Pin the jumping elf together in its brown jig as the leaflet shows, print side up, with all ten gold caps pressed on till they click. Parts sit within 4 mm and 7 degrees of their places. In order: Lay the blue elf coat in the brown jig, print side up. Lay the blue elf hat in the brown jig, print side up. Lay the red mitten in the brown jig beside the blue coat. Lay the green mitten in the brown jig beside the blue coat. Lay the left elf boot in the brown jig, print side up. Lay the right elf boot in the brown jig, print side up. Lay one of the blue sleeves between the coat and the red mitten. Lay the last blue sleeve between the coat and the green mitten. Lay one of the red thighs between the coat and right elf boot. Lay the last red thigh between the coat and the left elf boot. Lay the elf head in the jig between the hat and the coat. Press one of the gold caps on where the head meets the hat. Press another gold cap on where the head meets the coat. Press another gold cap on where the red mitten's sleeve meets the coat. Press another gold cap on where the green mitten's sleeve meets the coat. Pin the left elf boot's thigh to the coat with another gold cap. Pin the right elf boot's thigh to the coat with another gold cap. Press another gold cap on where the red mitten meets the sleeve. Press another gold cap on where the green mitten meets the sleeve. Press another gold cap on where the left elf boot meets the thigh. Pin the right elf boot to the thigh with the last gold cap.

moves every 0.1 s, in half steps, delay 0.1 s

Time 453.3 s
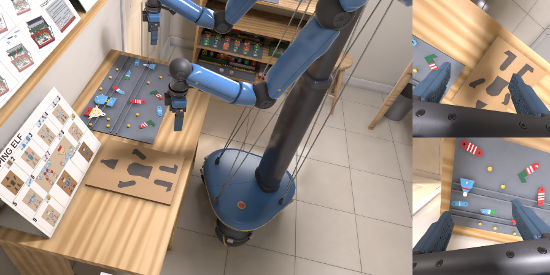C547 R471724601500600500522500402094e547690596 L505731480500600500522500402094e582695486

hold
R507500506501504506500 L505500496501498502500
R517500514502508514500 L514498487500498504500
R533498527500516515500 L525498476498496505500
R552496539499524513500 L533498466500492504500
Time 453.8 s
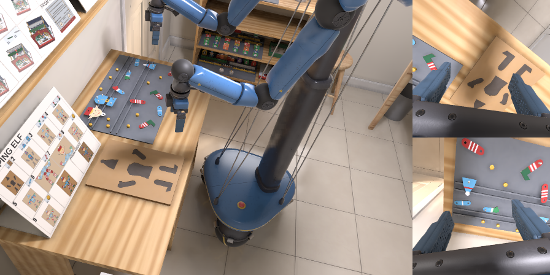C547 R475724604492600501515502401094e554694597 L508731477498600500524500403094e585696485

R571498552500532511500 L545498459500488504500
R582498565500538509500 L553498451498488505500
R589498568499540507500 L557500445498488505500
R592500567500542504500 L562502442499486503500
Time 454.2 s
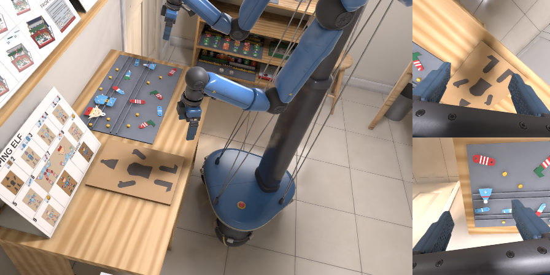C547 R492723617485599503488501401094e571699598 L519730466494600499533501405094e596699484

R594502566501542502500 L563500444498486501500
R593504569500542500500 L560500448498486501500
R587514565498538496500 L552502454500488500500
R574526555497534493500 L543506459499490498500
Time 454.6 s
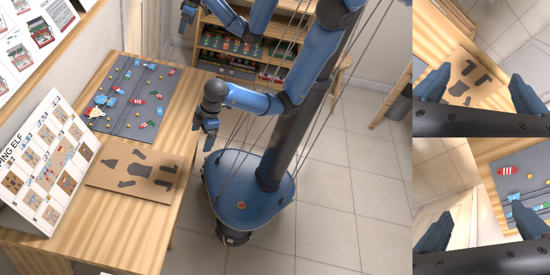C547 R512724632485599507458500409094e585701595 L532731455493600498542501409094e606700485

R557534541495526489500 L532506469498492496500
R541540528493518488500 L520506476500494496500
R525540517492510486500 L513508484500496496500
R514534507491506484500 L508508492502498495500
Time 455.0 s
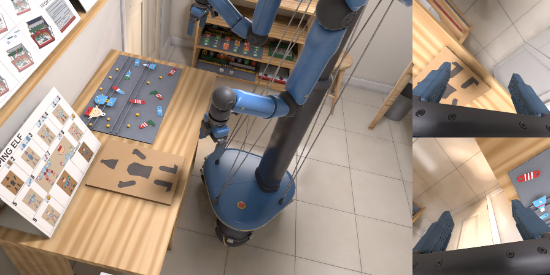C547 R522733639495600503445499416094e587701595 L538732449495600498547500411094e607701485

R508522503494502487500 L504504498502500495500
R504510500498500494500
L500500500
hold
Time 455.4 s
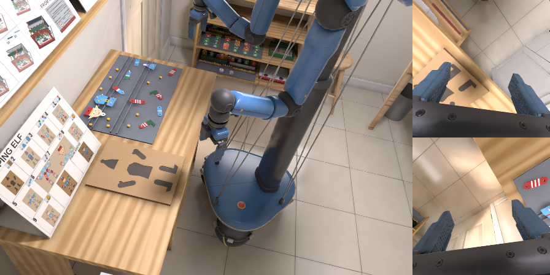C547 R523736639500600500444500417094e586701596 L538733449498600499547500411094e607701484

hold
B502503505
B506510517
B512519533
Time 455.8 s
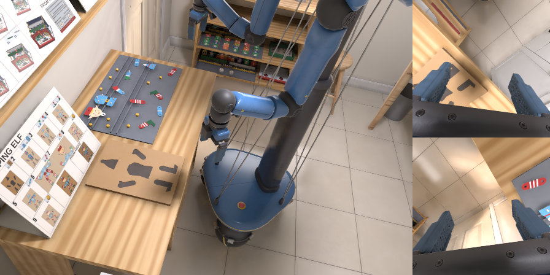C547 R521736636500600500446500416094e584701593 L540732446497600498549500413094e607701482

B518527547
B522534558
B523539565
B524540567
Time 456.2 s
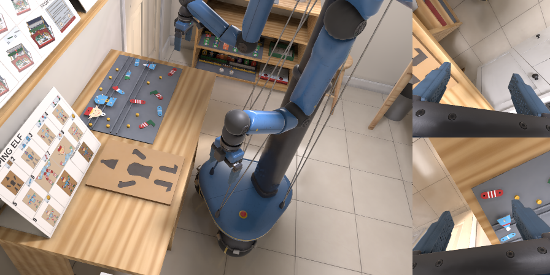C547 R501736600500600500461500408094e571701570 L552733416498600498563500422094e613701465

B523538564
B520533558
B516527548
B512519534
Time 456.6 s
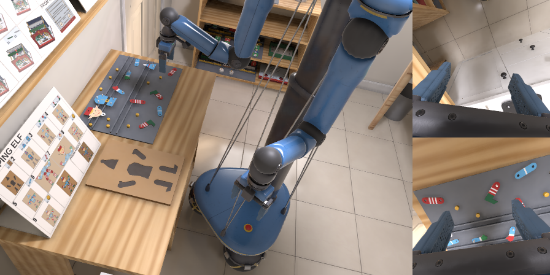C547 R489735561500600501478501402094e563701544 L572733389498600498575500434094e622701448

L501496506 B506510518
hold
hold
hold
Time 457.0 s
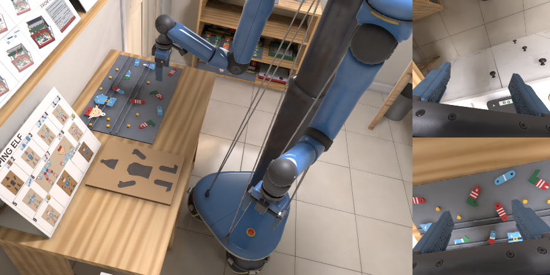C547 R487735554500600500481500402094e562701539 L576733385498600498578500437094e625701445

hold
hold
hold
hold
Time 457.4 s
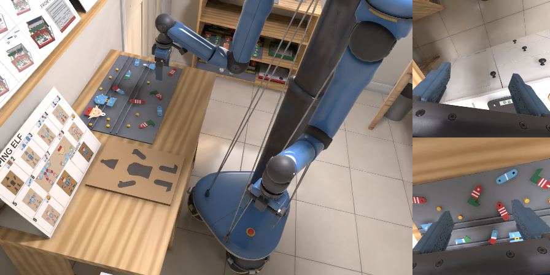C547 R487735554500600500481500402094e562701539 L576733385498600498578500437094e625701445

hold
R500500504
R499500503500500500468
R491496500501500502500
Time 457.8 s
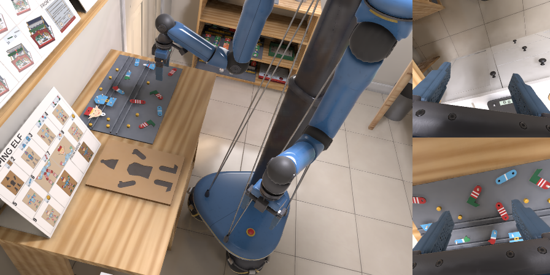C547 R487736555500600500481500402094e562701539 L576733386498600498577500437094e625701445

R474488496501500508500
R453486492501500508500
R432488490
R409492487499500498500
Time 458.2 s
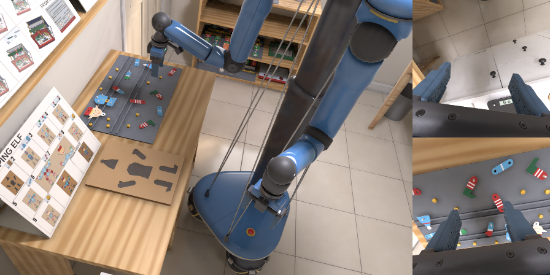C547 R477733553496600501481500402062e554700540 L576733385498600498578500437094e625701445

R391496486497500493500
R382500484499500492500
R380500480
R383498477
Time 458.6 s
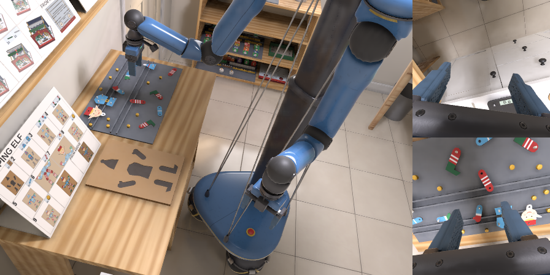C547 R452733549501600500481501402062e529693542 L576733386498600498577500437094e625701445

R384496478
R394496483499500503500
R407498486
R428500490
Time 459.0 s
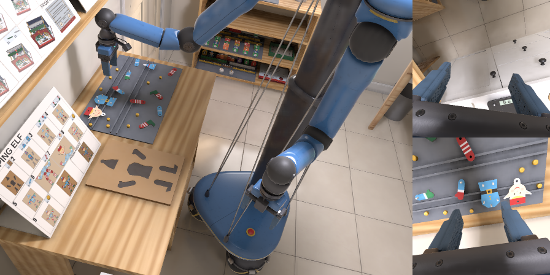C547 R429733545501600500481500402062e508679541 L576733385498600498578500437094e625701445

R451500493
R472500495
R486498497
R495498498
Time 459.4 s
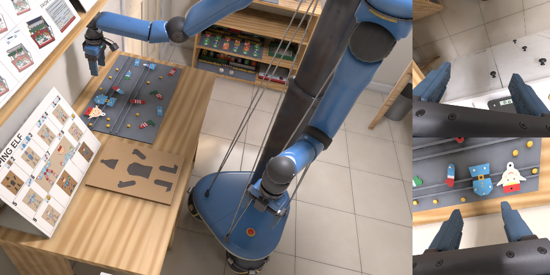C547 R421733544501600500481500402062e501673541 L576733385498600498577500437094e625701445

hold
hold
hold
R498504501 L500504500
R500514500e500514500 L500514500e500514500
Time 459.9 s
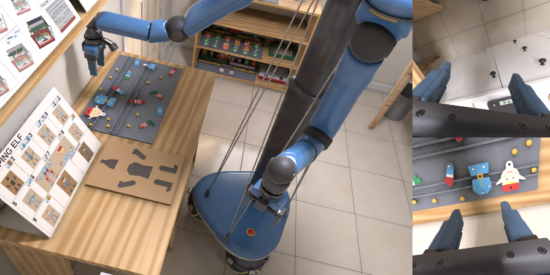C547 R421733543500600500481500402062e500673541 L576733385498600498578500437094e625701445

R500528500e500530500 L500526500e500530500
R500540500e500540500 L500538500e500540500
R500548500e500542500 L500548500e501542502
R500550500e500542500 L500552500e503542503
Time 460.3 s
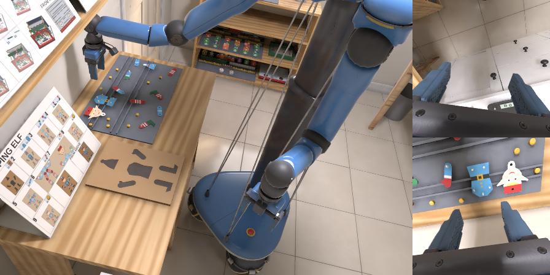C547 R421740543500600500481500402062e500680541 L576740385498600498578500437094e625708445

R500544500e500540500 L500544500e501540502
R501538502e500540500 L500538500e500540500
R501538502e500540500 L503538501e500540500
R500538500e500540500 L503538501e500540500
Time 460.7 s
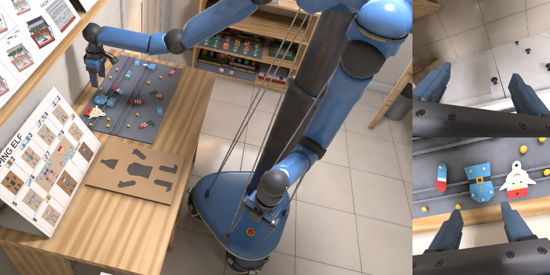C547 R421750544500600500481500402062e500689541 L576750385498600498578500437094e625717446

R500538500e500542500 L500538500e500540500
R502538499e502542499 L500540500e500540500
R502540499e500540500 L500540500e500540500
R500538500e500540500 L500538500e500540500
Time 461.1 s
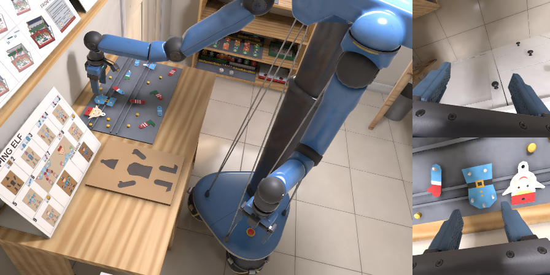C547 R421759543500600500481500402062e500698541 L576759386498600498577500437094e625726446

R500536500e500540500 L500536500e499540498
R500530500e500540500 L500532500e499540498
R500520500e500532500 L500520500e497532497
hold
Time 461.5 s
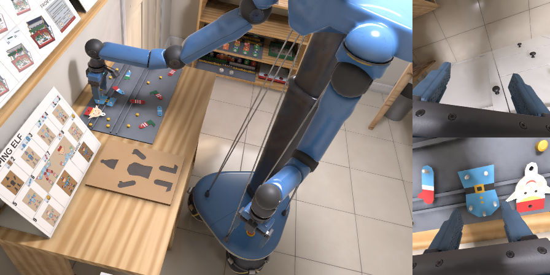C547 R421767543500600500481500402062e500707541 L576767386498600498578500437094e625735445

hold
hold
hold
hold
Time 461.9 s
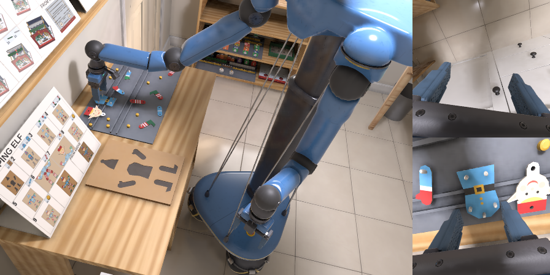C547 R421767543500600500481500402062e500707541 L576767385498600498578500437094e625735445

R499510498
R500518496
R501520497
R502520499
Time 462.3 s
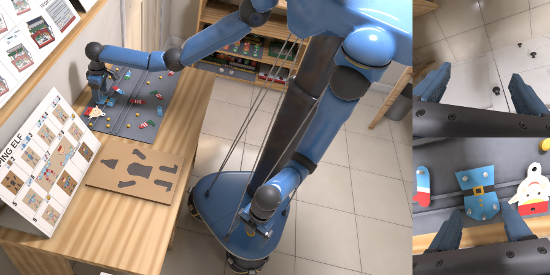C547 R421769543500600500481500402062e500707541 L576767385498600498578500437094e625735445

R500514500
R500508500
R500504500
hold
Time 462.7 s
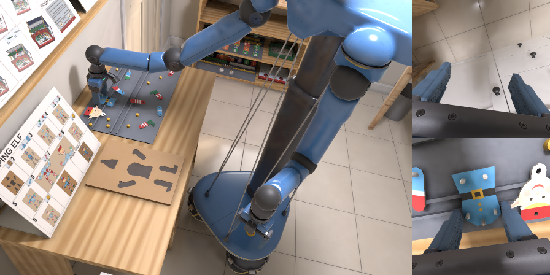C547 R421772543500600500481500402062e500706541 L576767386498600498578500437094e625735445

hold
R500500500500500500476
hold
hold
hold
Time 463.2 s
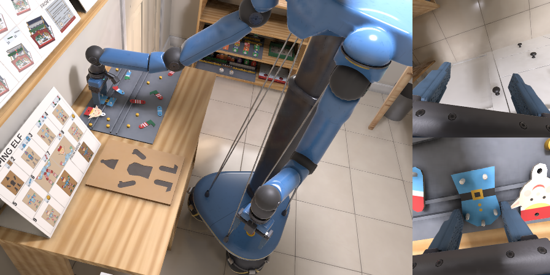C547 R420772543500600500481500402050e500706541 L576767385498600498578500437094e625735445

hold
hold
R500498500
R500494500
R500488500
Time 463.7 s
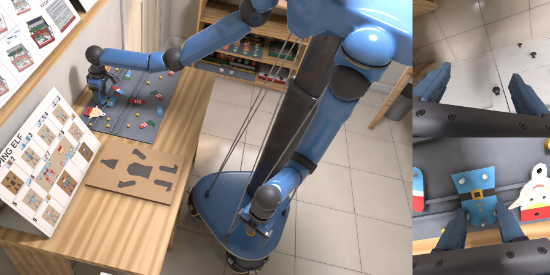C547 R420772543500600500481500402048e500706540 L576767385498600498577500437094e625735445

R500482500
R500476500
R500470500
R500468500
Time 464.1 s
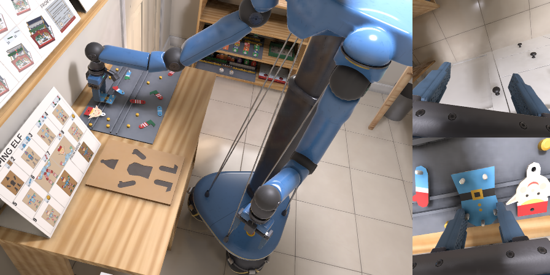C547 R420767543500600500481500402048e500707540 L576767385498600498578500437094e625735445

R500480500
hold
hold
R506498489
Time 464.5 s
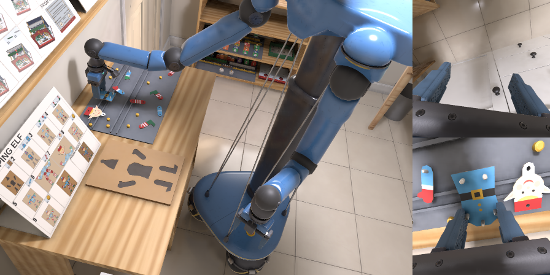C547 R420764543500600500481500402048e500707540 L576767385498600498578500437094e625735445

R516498471
R529500451
R539498433
R548498416
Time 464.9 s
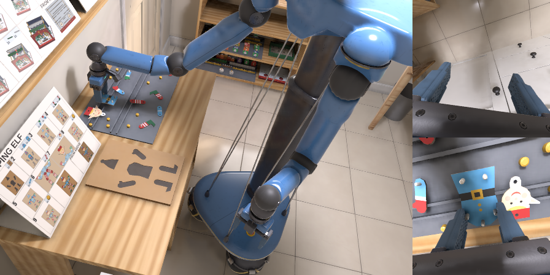C547 R426764533500600500481500402048e506712536 L576767386498600498578500437094e625735445

R554500403
R555500400
R556498397
R556498397
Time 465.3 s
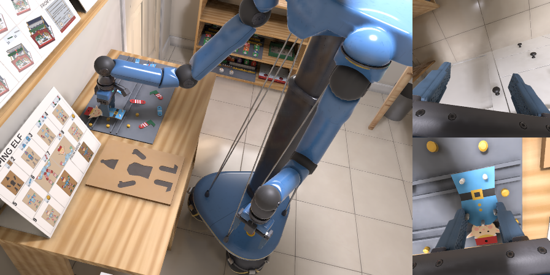C547 R438764511500600500481500402048e515719527 L576767385498600498578500437094e625735445

R557500399
R559502400
R558502398
R555500400
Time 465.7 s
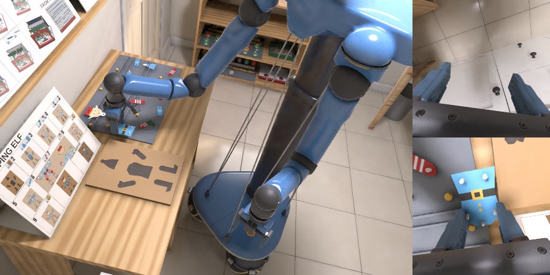C547 R451764488500600500481500402048e523722519 L576767385498600498577500437094e625735445

R555498400
R555502400
R553506401
R546510410
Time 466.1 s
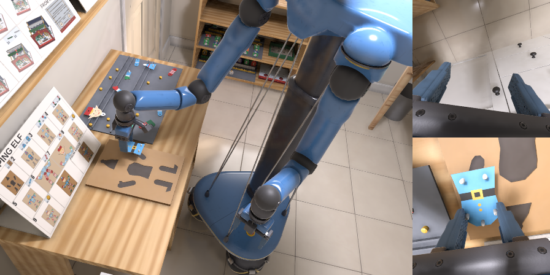C547 R463765466500600500481500402048e527722511 L576767385498600498578500437094e625735445

R537514425
R526520445
R519524463
R511522480
